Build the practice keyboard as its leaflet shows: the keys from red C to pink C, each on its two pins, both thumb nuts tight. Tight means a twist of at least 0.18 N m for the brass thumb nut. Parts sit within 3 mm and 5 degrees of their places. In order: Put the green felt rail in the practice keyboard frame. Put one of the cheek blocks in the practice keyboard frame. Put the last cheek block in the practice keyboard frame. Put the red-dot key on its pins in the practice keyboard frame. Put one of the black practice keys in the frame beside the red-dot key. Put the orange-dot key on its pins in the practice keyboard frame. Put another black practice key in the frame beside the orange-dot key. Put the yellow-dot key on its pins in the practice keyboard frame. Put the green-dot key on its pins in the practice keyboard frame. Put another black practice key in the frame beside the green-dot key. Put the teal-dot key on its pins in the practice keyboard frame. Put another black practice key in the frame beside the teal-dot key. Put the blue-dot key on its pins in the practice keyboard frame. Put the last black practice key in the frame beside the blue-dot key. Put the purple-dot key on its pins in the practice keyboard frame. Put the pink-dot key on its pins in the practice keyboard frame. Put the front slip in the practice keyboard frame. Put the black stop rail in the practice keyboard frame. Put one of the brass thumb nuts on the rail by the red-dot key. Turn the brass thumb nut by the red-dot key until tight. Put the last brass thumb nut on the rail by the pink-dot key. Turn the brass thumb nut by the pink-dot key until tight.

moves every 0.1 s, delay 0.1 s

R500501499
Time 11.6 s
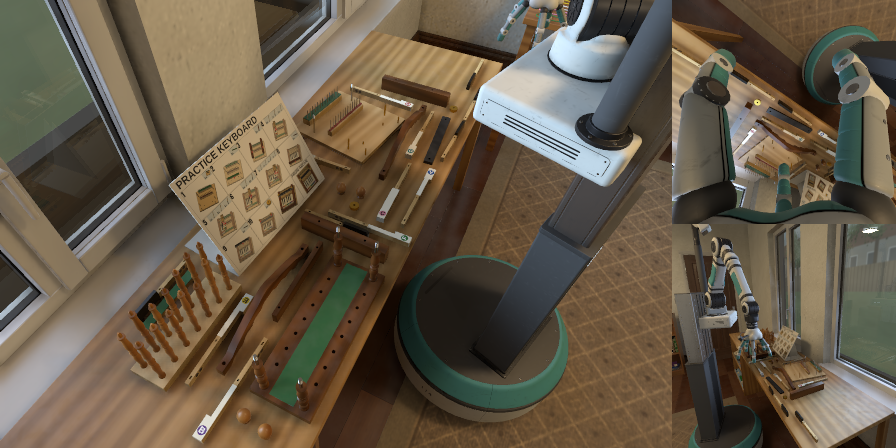C551 R642668567500600500430500429158t500410647i585472647m553573647r447573647l415472647e632525505

Ri502499499l498499499
Ri510497495l490497495
Ri519494489l481494489
R500504499i518494489l482494489
Ri516495489l484495489
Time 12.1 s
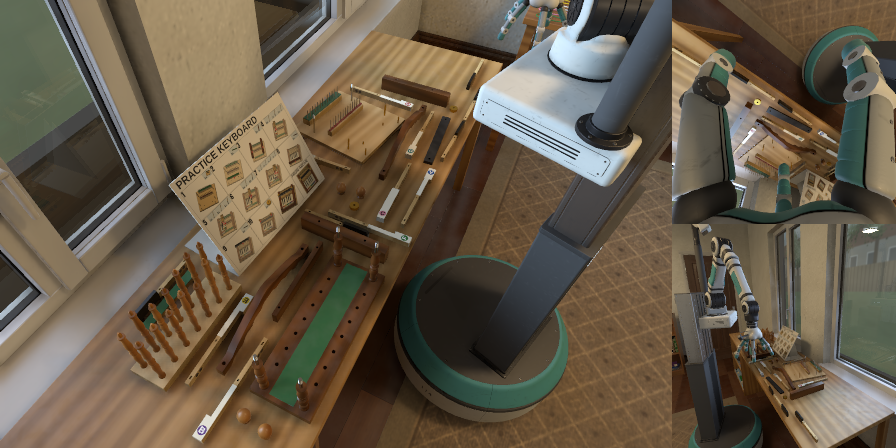C551 R642668566500600500430500429158t500410647i601467638m553573647r447573647l399467638e632525505

Ri512496491l488496491
Ri507498494l493498494
Ri504499496l496499496
hold
B501503500
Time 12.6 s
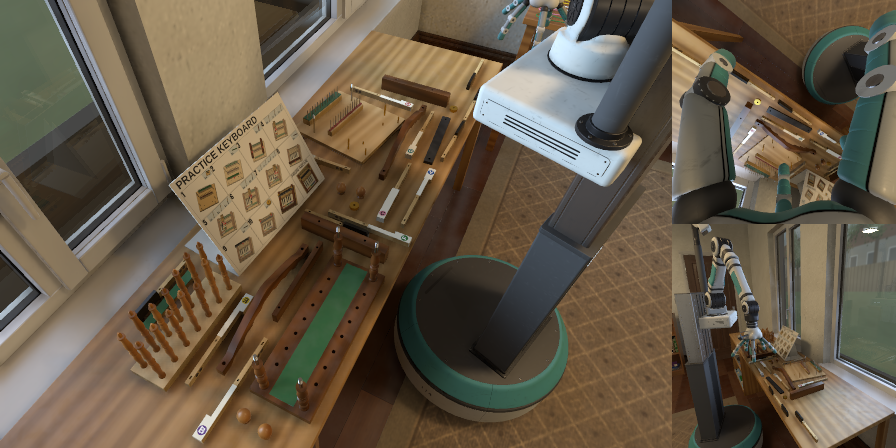C551 R642668566500600500430500429158t500410647i612464629m553573647r447573647l388464629e632525505

B503512500
B505524500
B507536500
B509547500
B511555500
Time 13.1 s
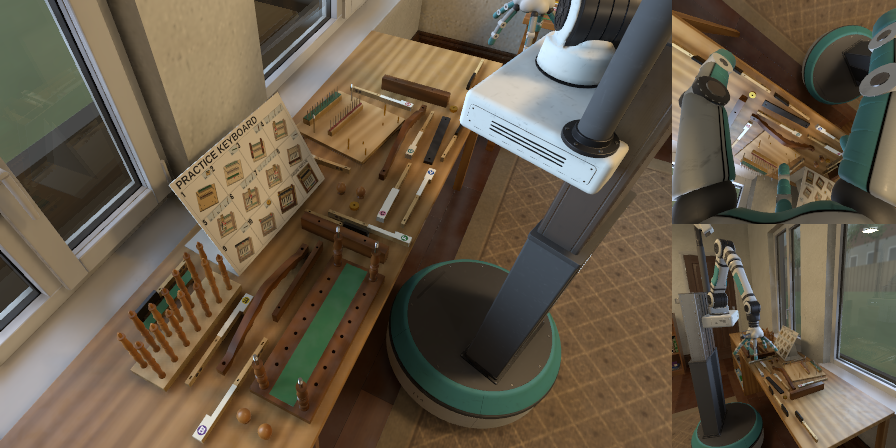C551 R628669558501600500430500429158t500410647i613464629m553573647r447573647l387464629e620526497

B512560501
B513562500
B513562500
B513561500
B512558500
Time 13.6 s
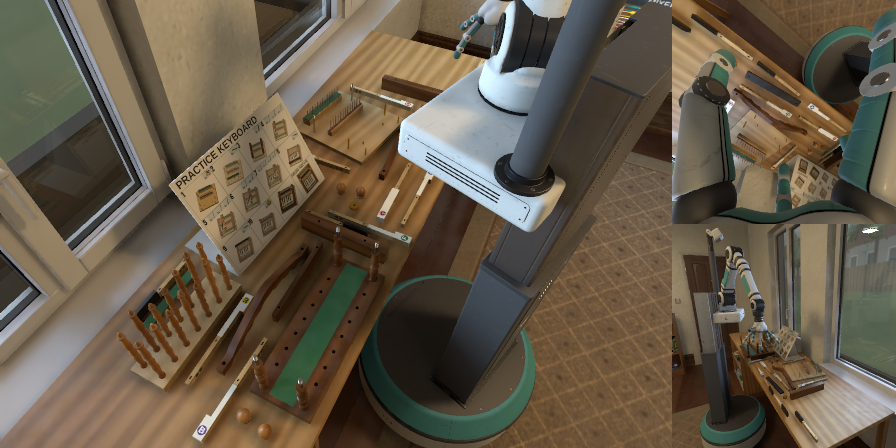C551 R601668539500600500430500429158t500410647i613464629m553573647r447573647l387464629e594526479

B511552500
B509543500
B507532500
B504520500
hold
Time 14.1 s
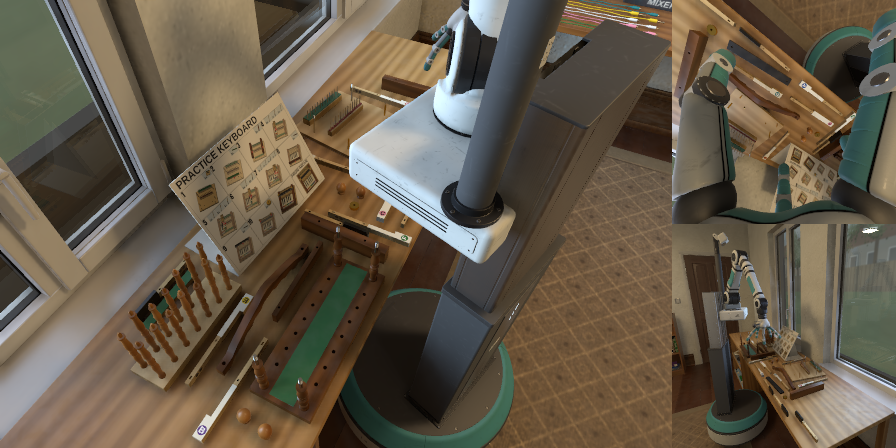C551 R583668527501600500430500428158t500410647i613464629m553573647r447573647l387464629e576527468

hold
hold
hold
hold
hold
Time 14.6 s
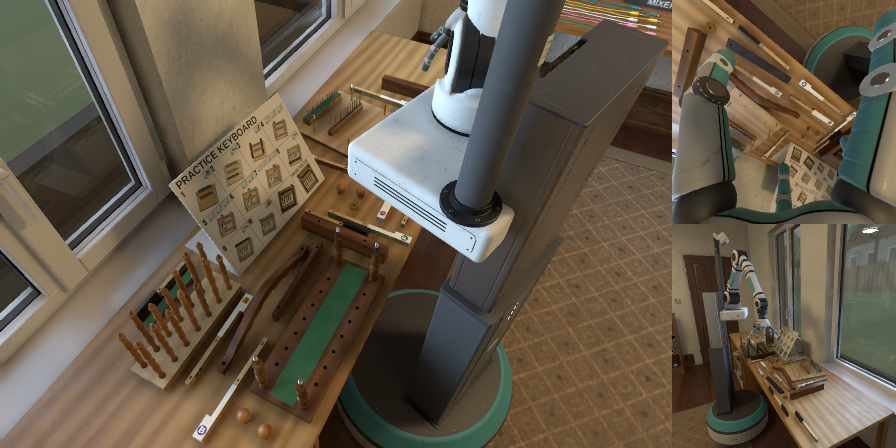C551 R583668527501600500430500429158t500410647i613464629m553573647r447573647l387464629e576526467

hold
hold
hold
R502504500
R502509500e492504496
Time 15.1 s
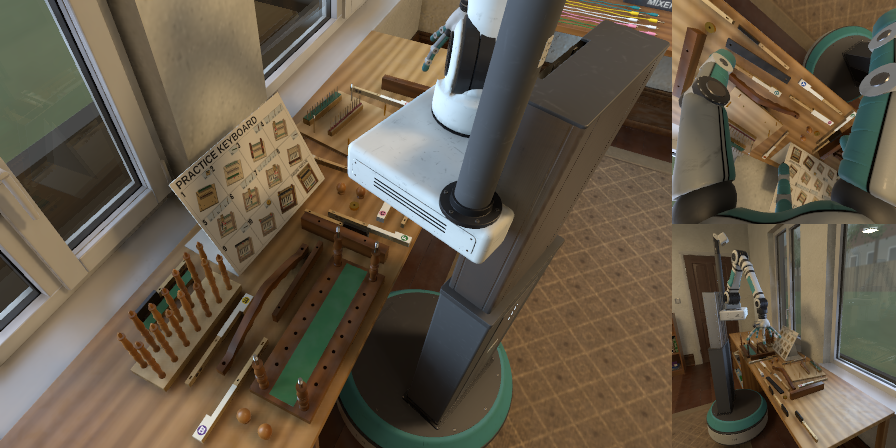C551 R583669527501600500430500429158t500410647i613464629m553573647r447573647l387464629e576526467

R502515500e492511495
R501520500e492516495
R501524500e492518498
R502528500e493520500
R502525501e493519498
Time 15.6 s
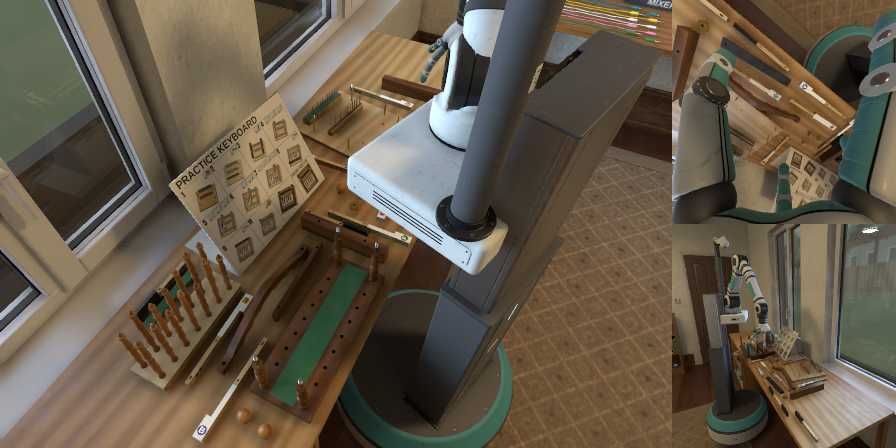C551 R583680527501600500430500429158t500410647i613464629m553573647r447573647l387464629e576537468

R502522501e492517496
R501520500e492516495
R501522500e492517496
R502523500e493518497
R502521501e493517496
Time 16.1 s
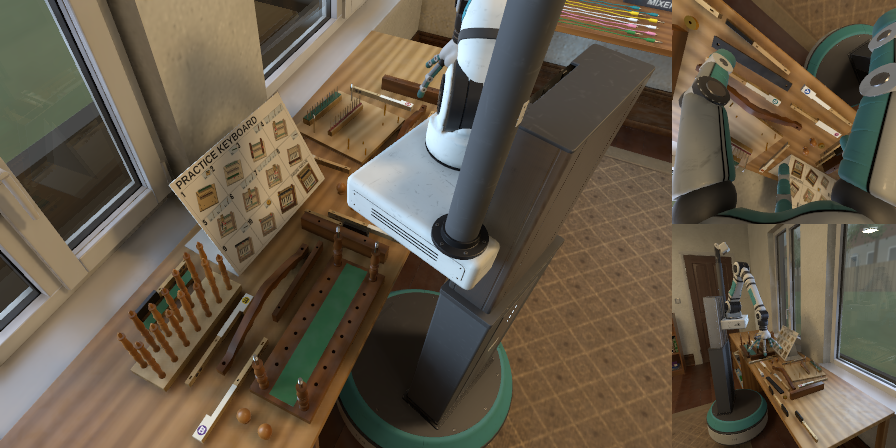C551 R583692527501600500430500429158t500410647i613464629m553573647r447573647l387464629e576548468

R502521501e493517496
R501522500e493517496
R501522500e493517496
R502522500e493517497
R502521500e493517497
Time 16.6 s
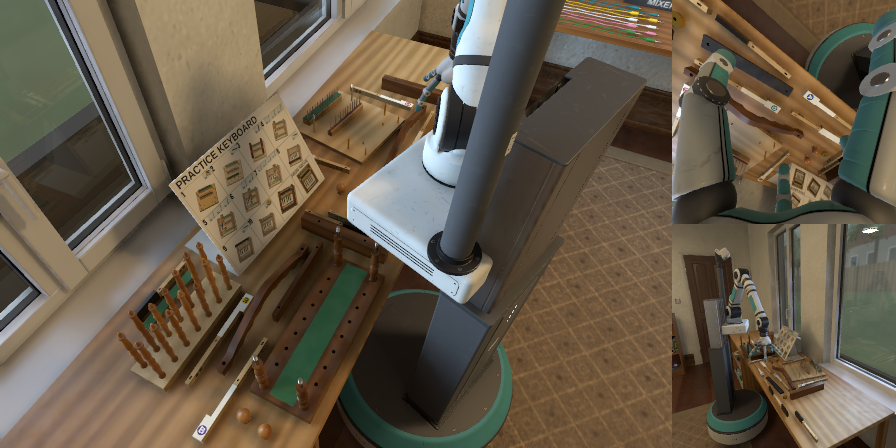C551 R583703527501600500430500429158t500410647i613464629m553573647r447573647l387464629e576559468

R502521500e493517496
R501521501e493517496
R501521500e493517496
R501519500e493516495
R502515500e493514492
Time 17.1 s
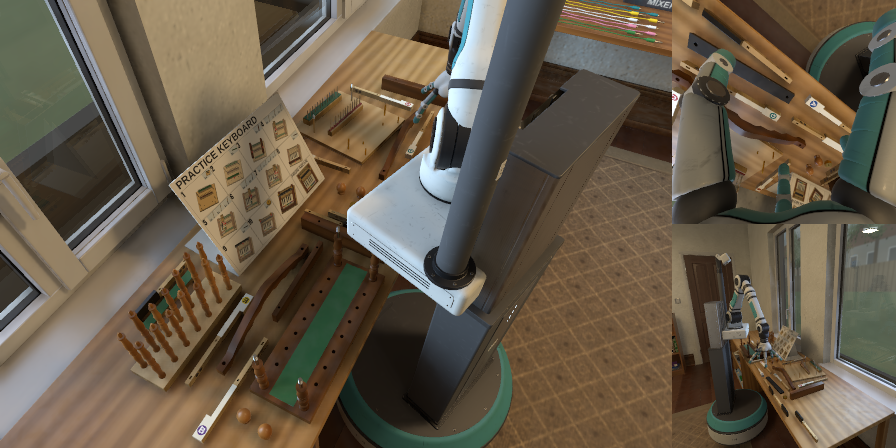C551 R583713527501600500430500429158t500410647i613464629m553573647r447573647l387464629e576570468

R502510500e493508493
hold
hold
hold
hold
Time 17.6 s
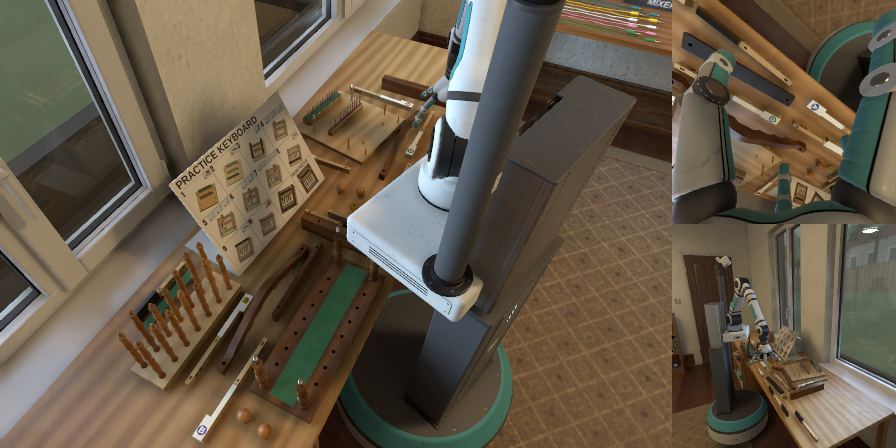C551 R583715527501600500430500429158t500410647i613464629m553573647r447573647l387464629e575573467

hold
R493500494500499500500t500503500m499498500r501498500
R483499488500498500500t500506500m496495500r504495500
R473497481500497500500t500509500m495493500r505493500
R465496475500495500500t500510500m494492500r506492500
R457494469500493501500t500510500m494492500r506492500
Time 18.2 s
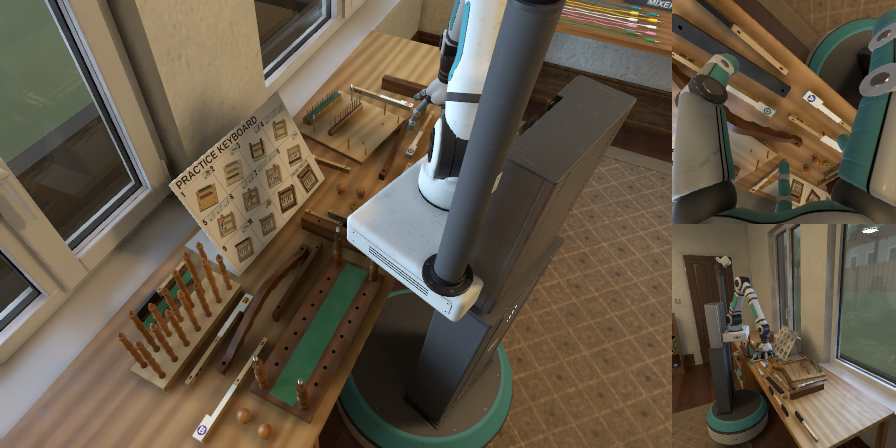C551 R574714521501600500433501426148t500418647i613464629m548566647r452566647l387464629e570569461

R452492465500492501500t500507500m494491500r506491500
R449491464500490501500t500505500m494491500r506491500
R447491463499489501500t500505500m494491500r506491500
R446492463499488501500t500506500m493491500r507491500
R447492464500486501500t500507500m493491500r507491500
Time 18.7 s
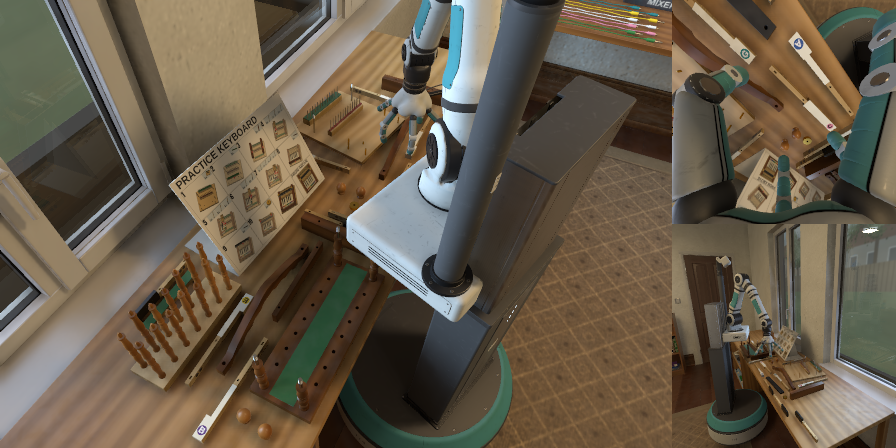C551 R546709502501600500447501415120t500429647i613464629m539553647r461553647l387464629e559562445

R447492464500485501500t500508500m493491500r507491500
R447492463499485501500t500508500m493491500r507491500
R447492462499485501500t500508500m493491500r507491500
R447492463499484502500t500508500m493491500r507491500
R447491463499483502500t500508500m493490500r507490500
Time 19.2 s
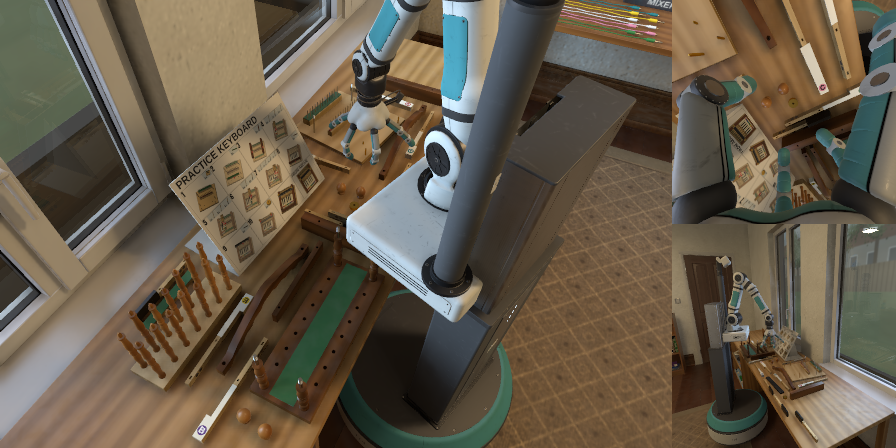C551 R516704481502600501472502404090t500441647i613464629m529540647r471540647l387464629e554559433

R447490463499482501500t500509500m493490500r507490500
R446490463499482501500t500510500m493490500r507490500
R445491464498482501500t500511500m493490500r507490500
R446491463498482501500t500511499m493490499r507490499
R446491462499482501500t500511499m496495499r504495499
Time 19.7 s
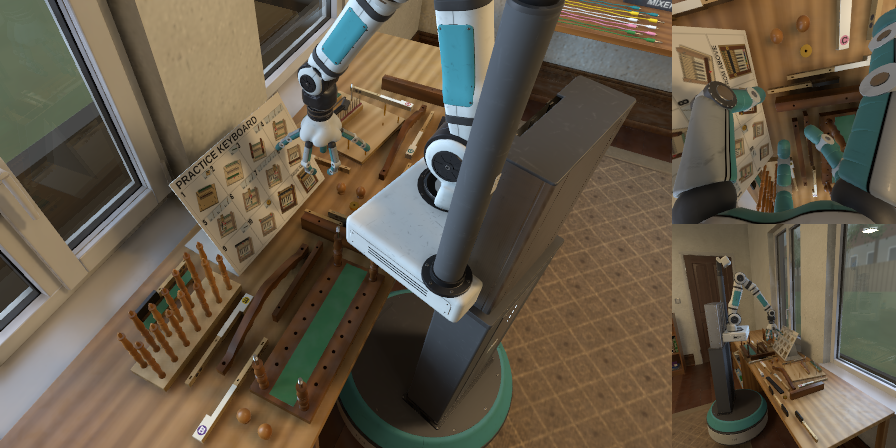C551 R487699462502600501505501400057t500456647i613464629m519526647r481526647l387464629e547559427

R446491462499482501500t500511500m496495500r504495500
R446492463499481502500t500511500m497496500r503496500
R447491464499481501500t500511500
R447490464499482501500t500503499m498497499r502497499
R446491463499483501500t500510495i499500502m493491495r507491495l501500502
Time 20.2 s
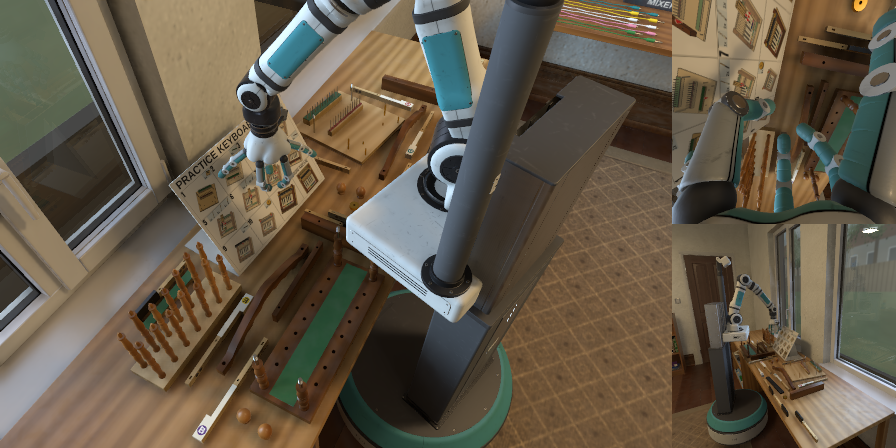C551 R461695444501600501535501406035t500471647i613464629m514520647r486520647l387464629e537562424

R446491463499483501500t500502500i500500501m500499500r500499500l500500501
R446491463499483501500m501502501r499502501
R447491463499483501500t500499503m503504502r497504502
R447491463499484501500t500504498i499500501m498497498r502497498l501500501
R448491464499485501500t500513493i497501503m493490494r507490494l503501503
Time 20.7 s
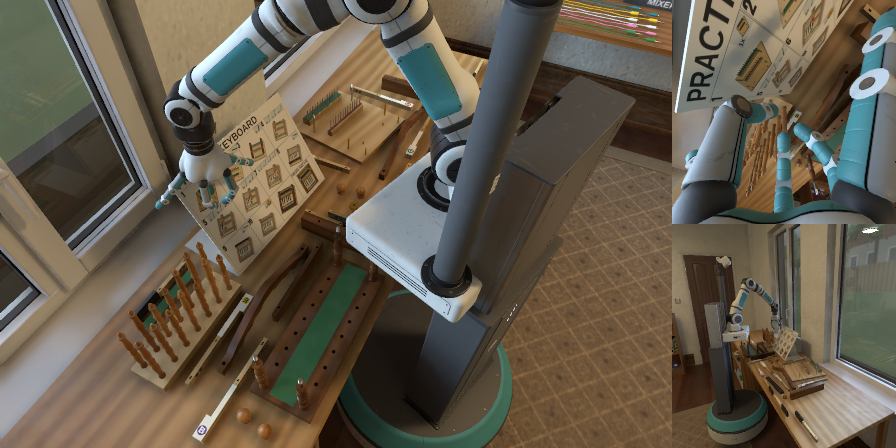C551 R428689421501600501565500424030t500476646i612464630m513518646r487518646l388464630e516572418

R448490464499486501500t500500501i501500499m501501501r499501501l499500499
R449491464500487501500
R452499465500489500500
R455510467500490501500t500498501
R463528473499491501500
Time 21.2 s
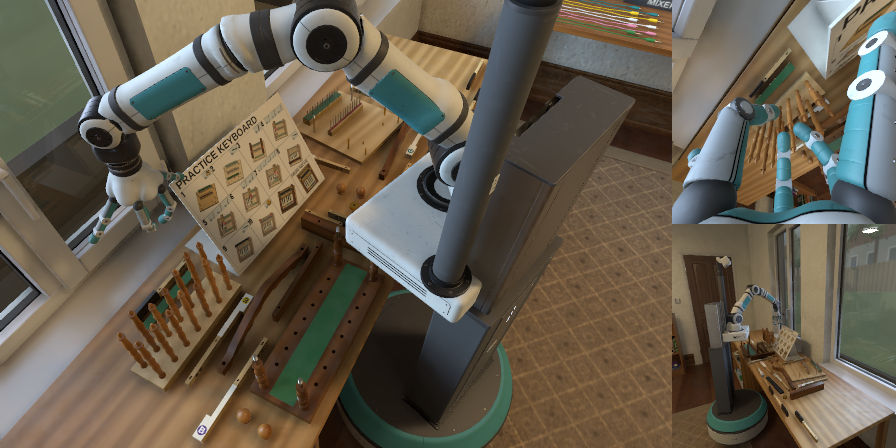C551 R402686404501600501581500441028t500477647i611464631m513517646r487517646l389464631e501585412

R474546481499491501500
R487560489500492501500
R497564496500494501500
R502559500
R503552502
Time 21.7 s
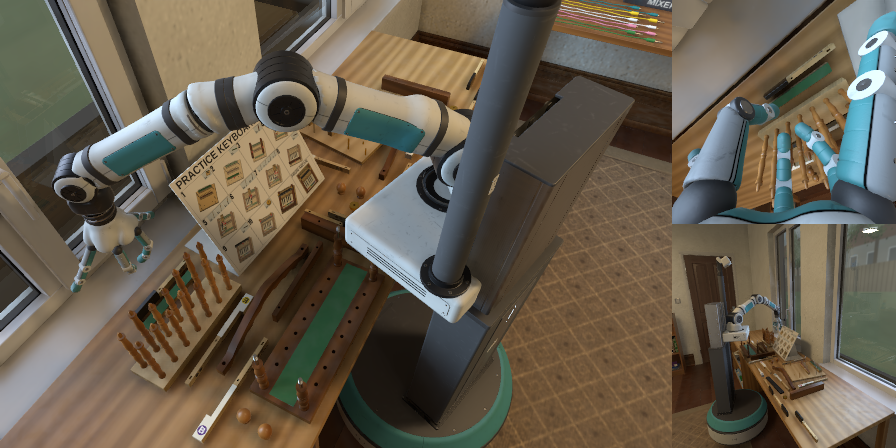C551 R388714394501600501589499455029t500477647i611464631m513518647r487518647l389464631e485611406

R503540502
R504528502
R503514501
R503505501
hold
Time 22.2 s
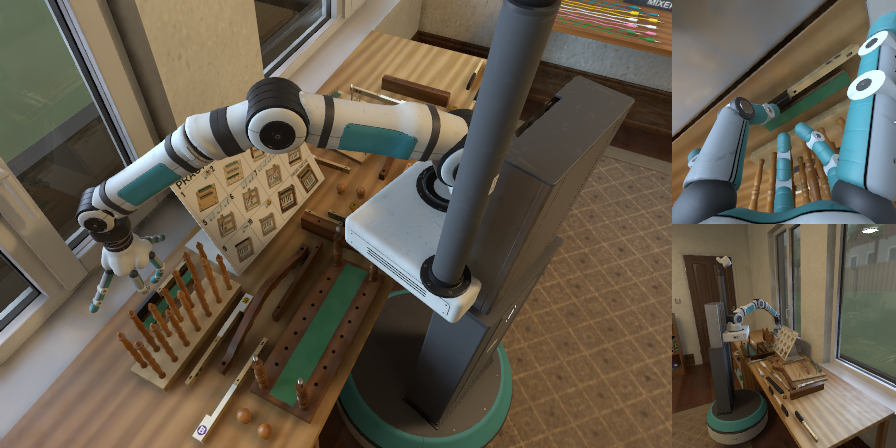C551 R388730395500600501589500455029t500477647i611464631m513518647r487518647l389464631e482618406

hold
R503508500500499501500
R502517499
R503523499500499500500
R503524499
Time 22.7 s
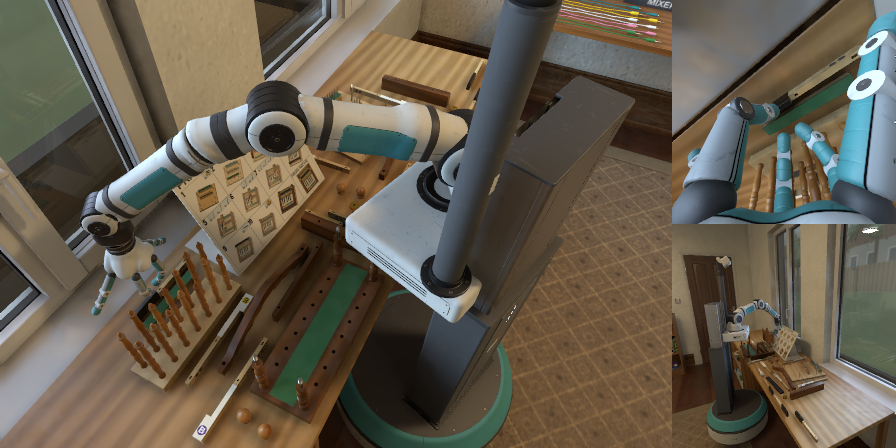C551 R388735394500600501590500455029t500477647i611464631m513518647r487518647l389464631e481622406

R503523500
R503520501t500502500m499498500r501498500
R503514501t500505500m497496500r503496500
R503508500
R503504500t500505500m497496500r503496500
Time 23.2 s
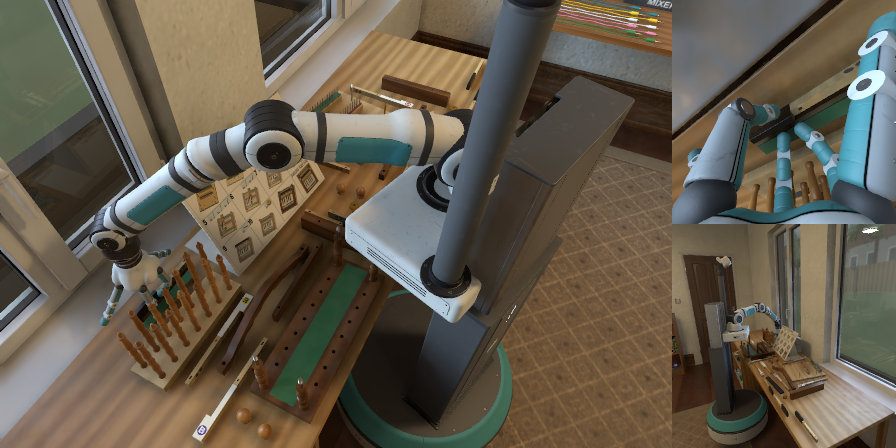C551 R388745394500600501590500456024t500480647i611464631m512516647r488516647l389464631e480629406

R504502500t500505500m497495500r503495500
Rt500505500m497495500r503496500
Rt500505500m496495500r504495500
R503500500t500505500m496495499r504495499
Rt500501499m499498499r501498499
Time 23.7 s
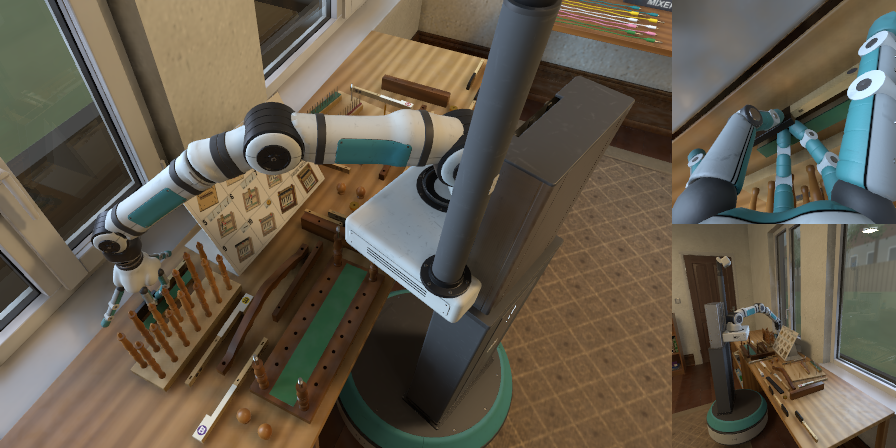C551 R388746394500600501590500456012t500486647i611464631m508511648r492511647l389464631e479629406

Rt500511493i500500499m494491493r506491493l500500499
Rt500521485i498500502m489484487r511484487l502500502
Rt500528479i495501504m485479482r514480482l505501504
R503498500i494502505m486480483r513481484l506502505
R503495500t500526481i494502505m487480484l506502505
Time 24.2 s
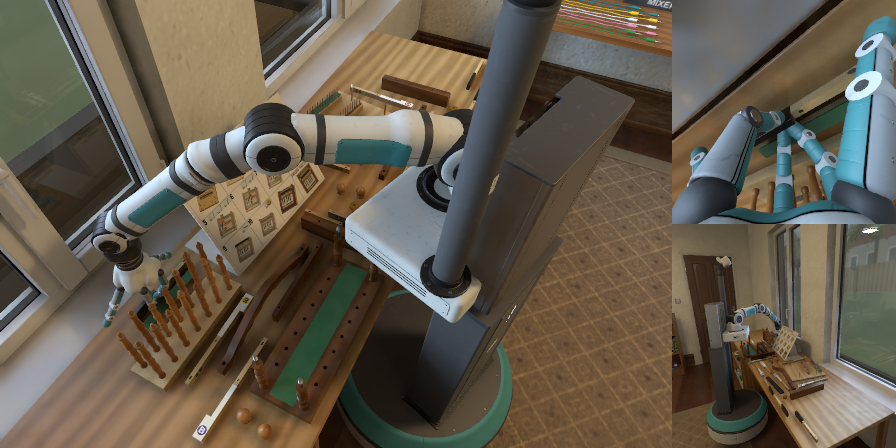C551 R388746394500600501590500456006t500489646i607465634m506509646r494509646l393465634e479630406

R503493501t500525481i494502505l506502505
R501492502499498500500r512480484
R499493504499497500500
R496496506500496500500
R494499508500495500500
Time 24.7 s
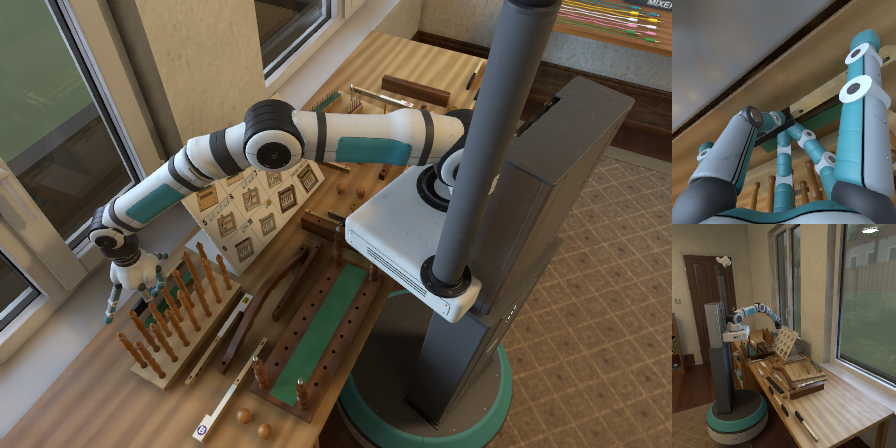C551 R387743395500600500591500458006t500489645i601467639m506509646r494509646l399467639e480628406

R496502507500495500500
R499503505
R502505503500498501500m488479483
R503505501
R505504500
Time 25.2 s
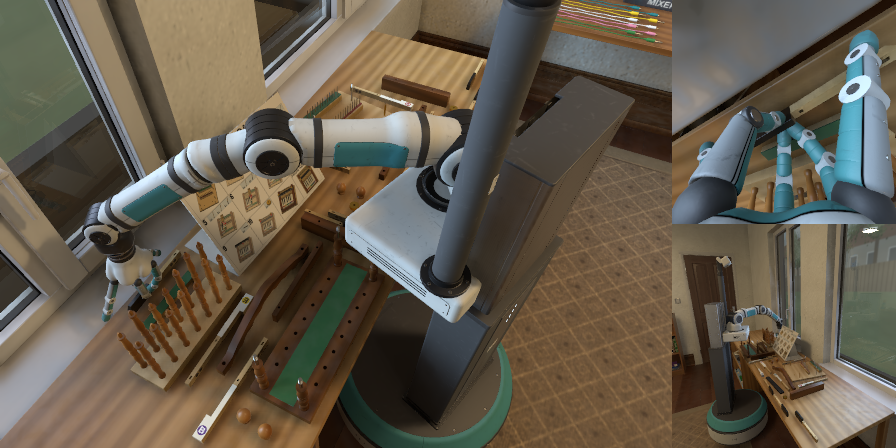C551 R384745398500600500593500464006t500489645i600467640m506509646r494509646l400467640e478635408

R505501500
hold
R504499500
hold
hold
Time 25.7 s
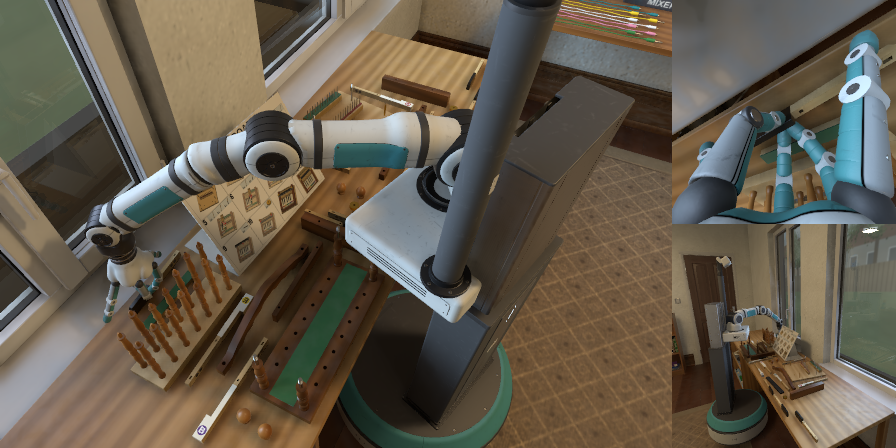C551 R384746398500600500593500464006t500489646i600467640m506509646r494509646l400467640e478635408

Rt500520487m491483489r508484489
Rt500507496m497494497r503494497
Rt500499500m500501500r500501500
R505500501
Rt500500499m500501499r500501499
Rt500500499m501500499r500500499
R504499500t500498499m502502499r499502499
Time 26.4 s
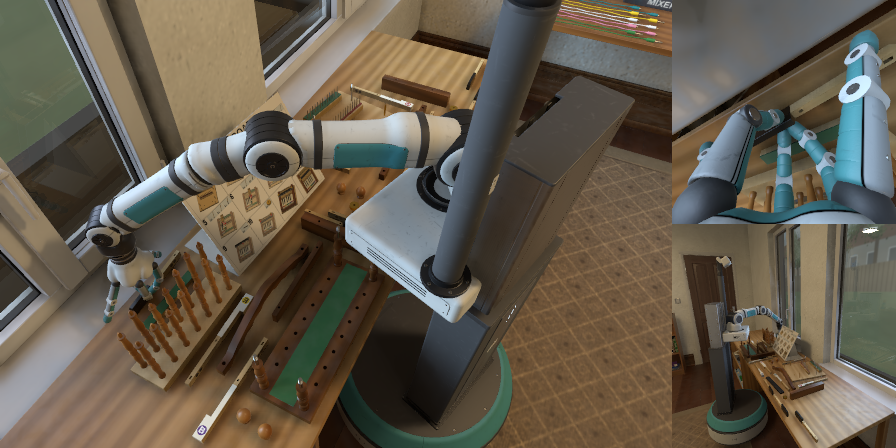C551 R384746398500600500593500464011t500486646i600467640m507511646r493511646l400467640e478635408

Rt500493500i504499497m504505500r496505500l496499497
Rt500490500i506498495m505507500r494507500l494498495
Rt500493501i506498495m505506501r495506501l494498495
Ri507498494l493498494
Ri507498494l493498494
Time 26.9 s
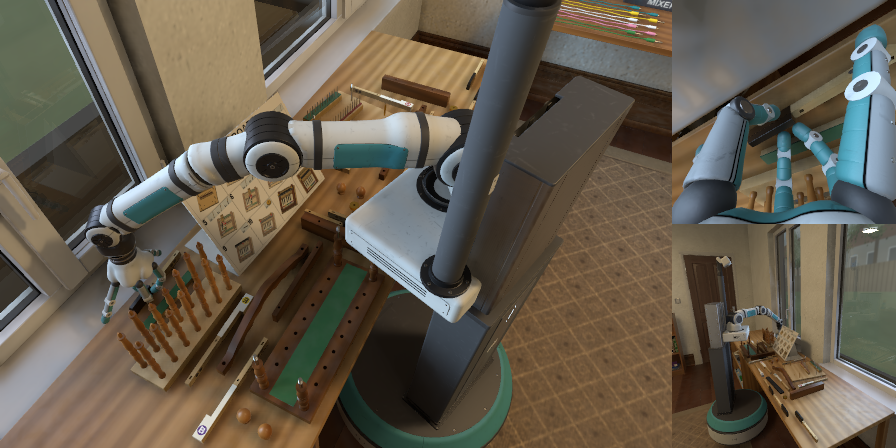C551 R383746398500600500593500464028t500477646i606466635m512518646r488517646l394466635e478636408

Ri506498495l494498495
hold
Ri502499498l498499498
hold
R505498500
R505491500
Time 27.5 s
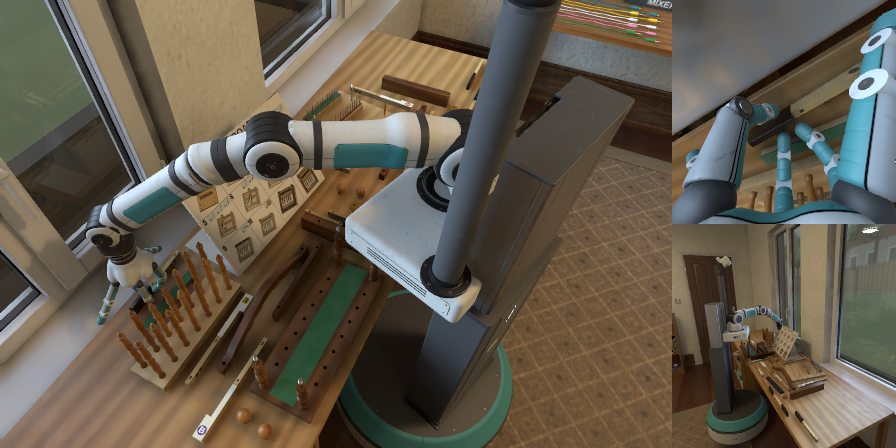C551 R383746398500600500593500464029t500477647i612464630m513518647r487518646l388464630e478635408

R506483501t500498500i502499498m501502500r498502500l498499498
R514479502500502500500t500496500m503504500r497504500
R523480504500503500500
R530483505500504500500i501500499l499500499
R535488506500506500500
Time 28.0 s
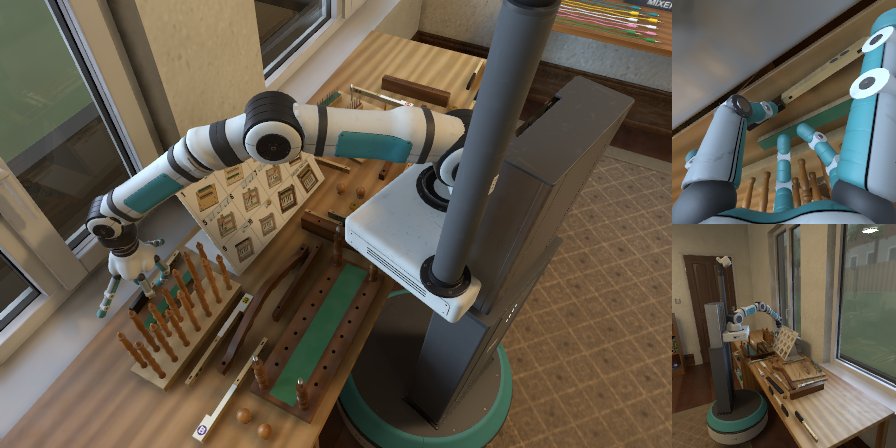C551 R390737399500600500592500462037t500473647i613463629m516522646r485521646l387463629e482618409

R533492505500505500500
R525495503500503500500
R515497502
R507499501
hold
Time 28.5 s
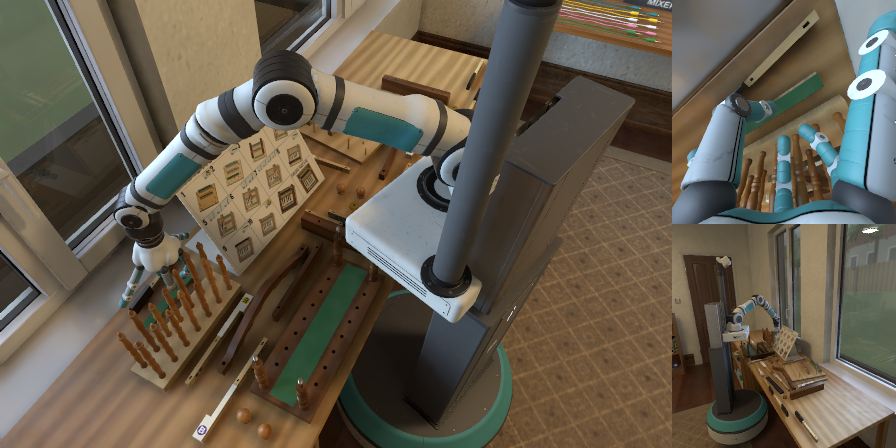C551 R402734401499600500590501456039t500473647i611464631m516522647r484522646l389464631e486607409

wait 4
R503499500
hold
hold
hold
R501503499499500498500t500497500m501502500r498502500
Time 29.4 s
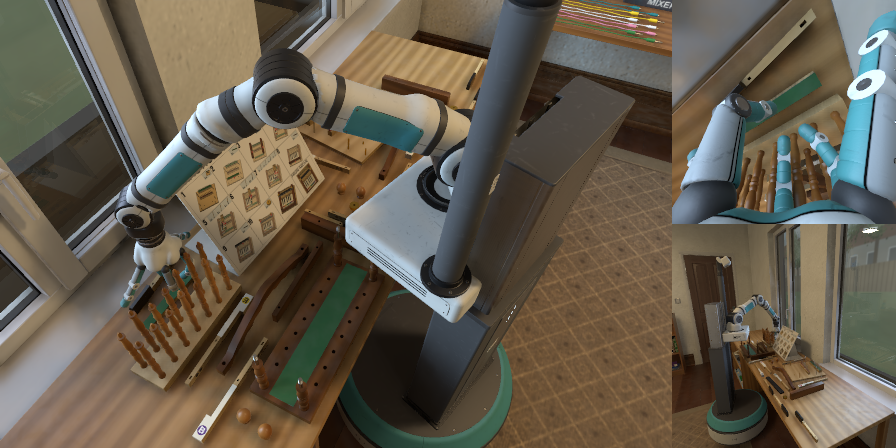C551 R402734401500600500590500456039t500473647i611464631m516522647r484522646l389464631e487607409

R501506498498501495500
R500509499498501494500m501502500
R500512499498500495500m501501500
R502517499498500496500
R502521499
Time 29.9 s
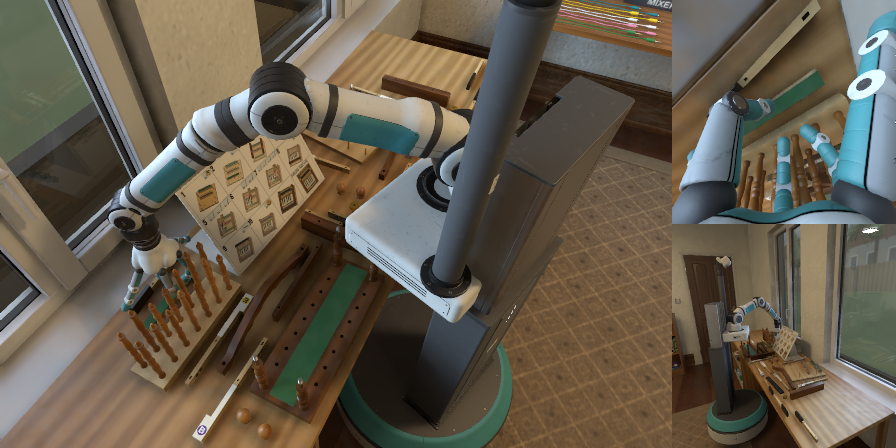C551 R401739400508600497589491455044t500470647i611464631m517524647r482524646l389464631e483616410

R502522500
R502520500t500502500m499499500r501499500
R503514500t500505500m497496500r503496500
R503509500t500508500m495493500r505494500
R502504500t500510500m494491500r506492500
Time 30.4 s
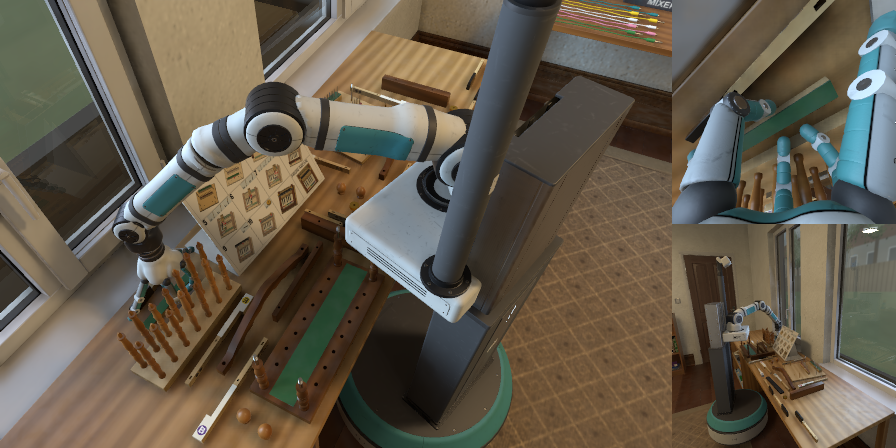C551 R402749400509599496589490455039t500473647i611464631m516523647r484522647l389464631e481623410

R502502500t500507500m496495500r504495500
Rt500508497i500500499m496494497r504494497l500500499
Rt500516490i498501502m491487491r509488492l502501502
Rt500525483i496502504m487480485r513481486l504501504
Rt500525482i494502505m488480486r512481486l505502504
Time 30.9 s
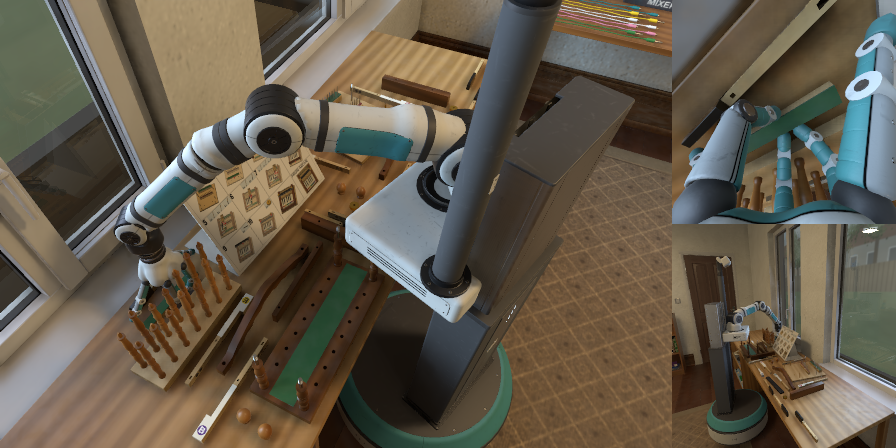C551 R402750400509600496589490455021t500481646i609465633m510516645r490516645l391465633e480623410

Rt500525483i494502505m491481488r508481488l506502505
Ri494502504m494481489r505481489l506502505
Ri496501503m495481489l506502504
R502498500i497501502m495480489r505480489l503501502
R502490500i495501503r504480489l502501501
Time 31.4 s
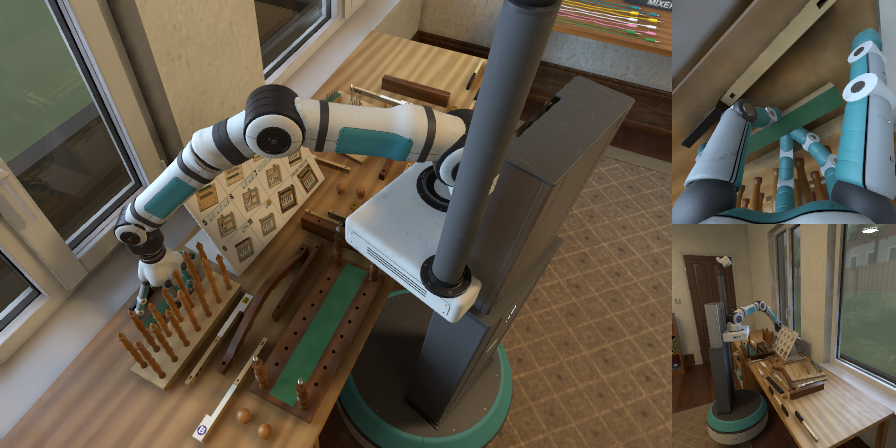C551 R402750400509600496589490455018t500482645i601467639m507515644r493516644l399467639e480623410

R502479500i497501502m496480489l504501502
R502465500i497501502m496479489r504479489
R503455500i497501502m497479489r503479489l505501503
R502445500i498501501l505502503
R501438500500501499500
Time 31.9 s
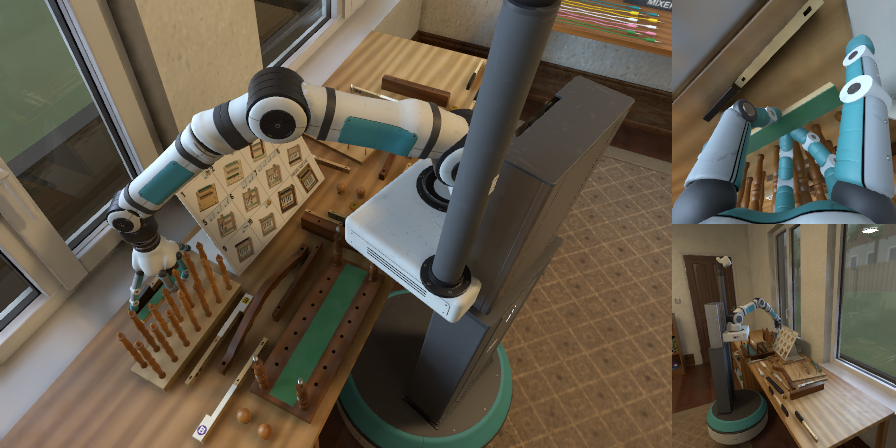C551 R402733400509600496589491455018t500482645i596469642m507515644r493515644l405469642e485609410

R501434500500506499500i499500500m498479489r502479489
R502434500500511500500i498500501m499479489r501479489
R505434501500514500500
R509437504500517500500i497501501m500479489l501500500
R521446514500520500500
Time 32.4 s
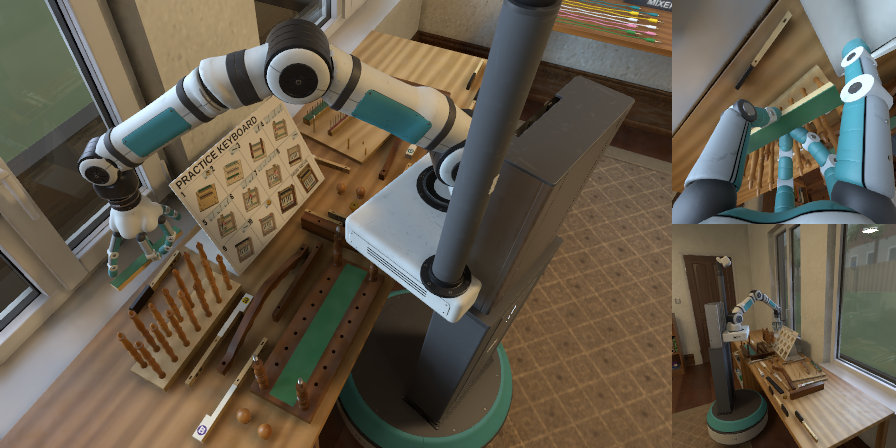C551 R402698400508600495580491440018t500481645i594469643m507515644r493515644l408470644e497590412

R535459524500522500500t500526482i498501501m501479490r500479490l501500500
R546480531500523501500i497501501r499479490l502501501
R552500535501525500500
R554512537501527500500
R554516538501529500500m502479490r498479490l501500500
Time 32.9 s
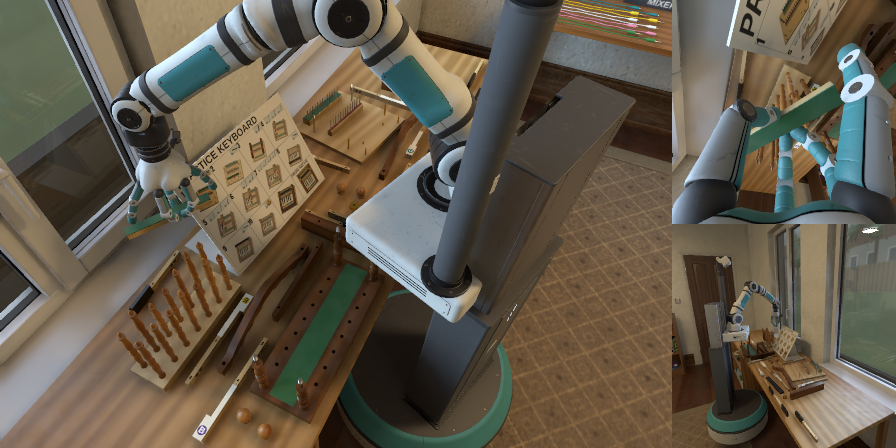C551 R423685414503600493547492412018t500481645i589471645m508515644r492515644l410471645e517571419

R554516538501530500500
R554516538501531500500m503479491r497479491
R553517538501532500500
R553517539501532500500m504479491r496479491
R551516541502533499500
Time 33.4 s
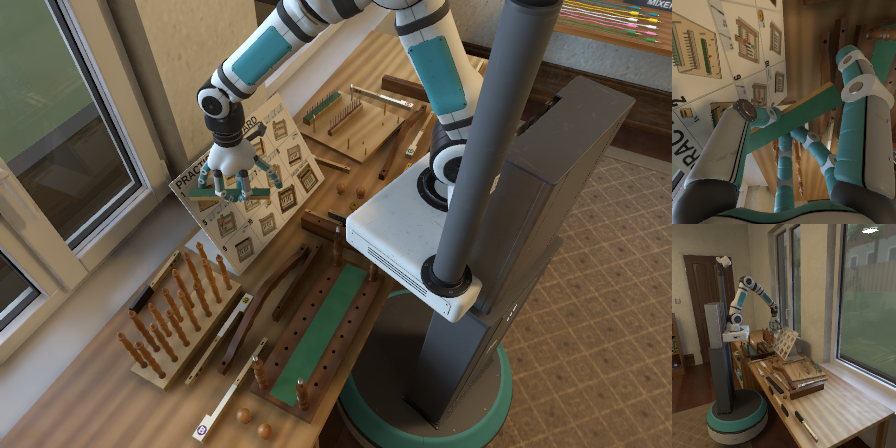C551 R451694435498600493490493401019t500481645i589471645m508515644r492514644l411471645e533563424

R549516542502534499500
R547517544501534499500t500527481m505479491r495479491
R545518546501534499500
R544518548502534499500
R542517549502533499500m506479491r494479491
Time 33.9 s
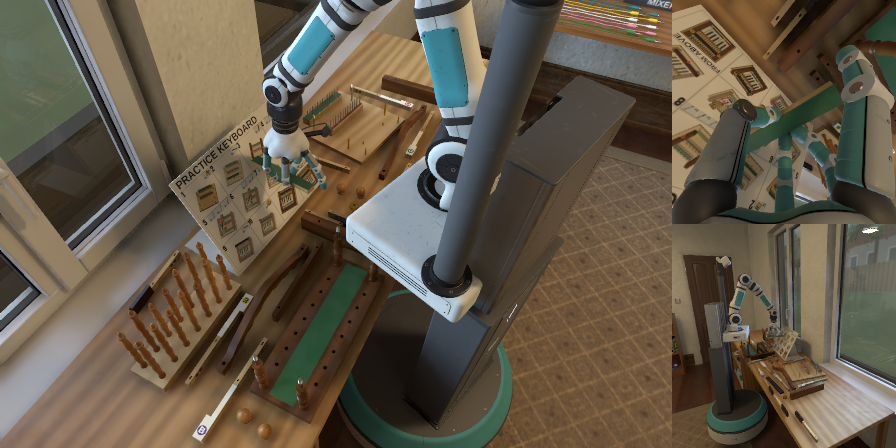C551 R476703458496600497433495426019t500481645i589471645m508514644r492514644l411471645e540562432

R541517550501533499500
R539518552501533499500m507479491
R537518554501532498500
R535518556501530498500
R534519557501529498500m507479492r493479492
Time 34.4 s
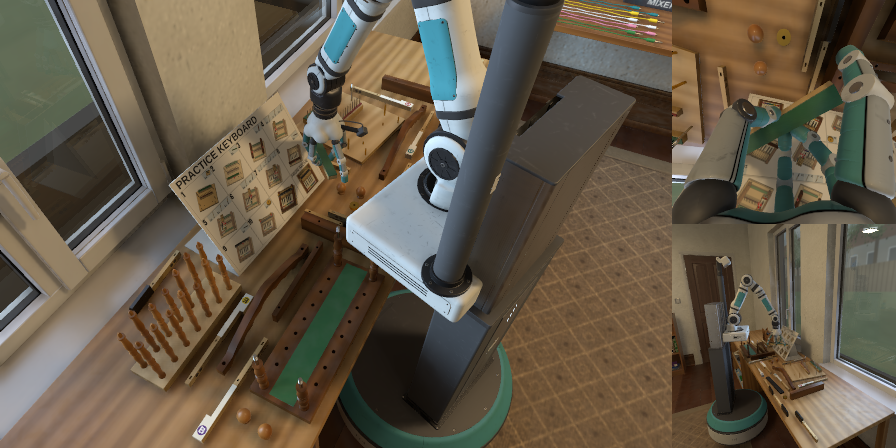C551 R495712483497600500404497473019t500481646i589471645m509514644r491514644l411471645e541564443

R532519557501528499500
R530518557501527499500
R529518558501525499500
R529518559501523498500m501480489r499479489
R529518559501521498500
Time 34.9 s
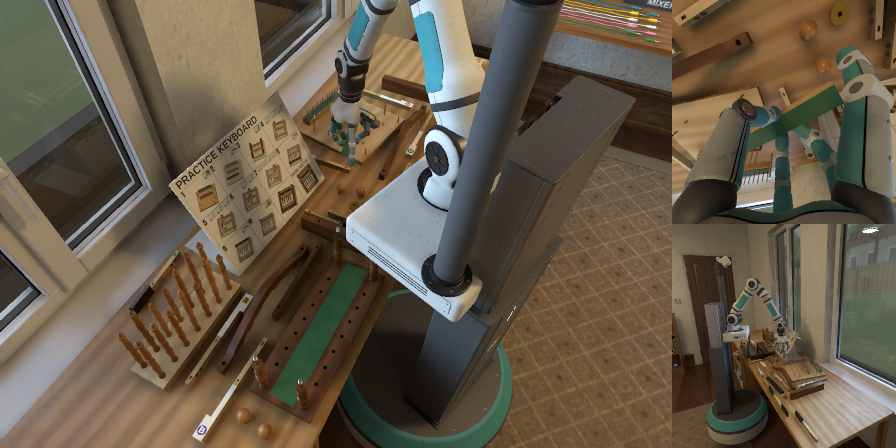C551 R512721513498600501403498525022t500480646i589471645m513513646r487514646l411471645e542574463

R528519557501518499500
R527522554500516500500
R524526546500512500500
R519528535501508499500m500480490r500479489
R511526521501505499500
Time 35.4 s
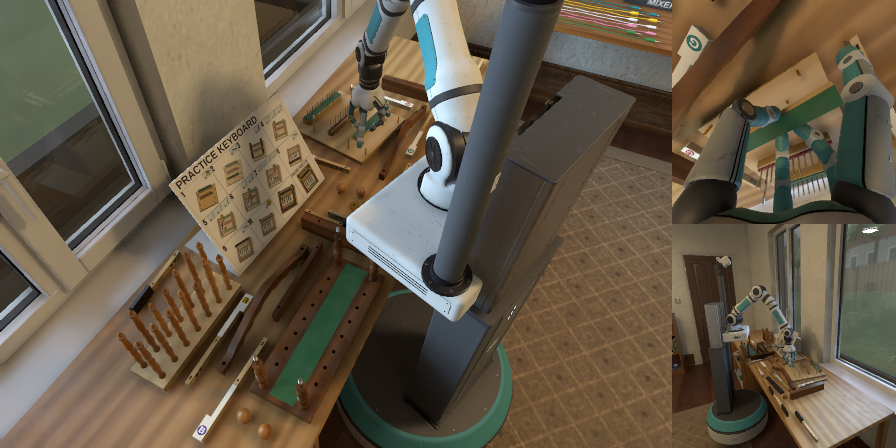C551 R527734544500600500417500556022t500480646i589471645m513514645r487514646l411471645e548592485

R504521510
R501512503m499480490r501479489
hold
hold
hold
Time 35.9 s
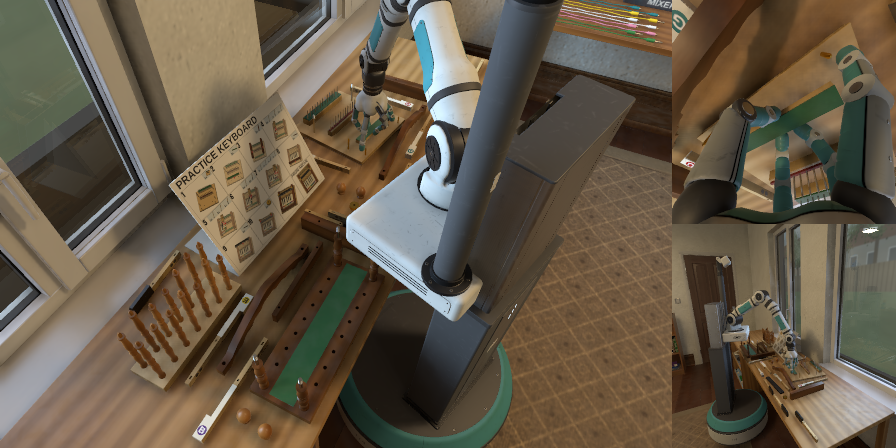C551 R529741548501600501419500559022t500480646i589471645m513514645r487514646l411471645e547597488

Rm498480490r502480489
R501502501
hold
hold
Rm497480490r503480489
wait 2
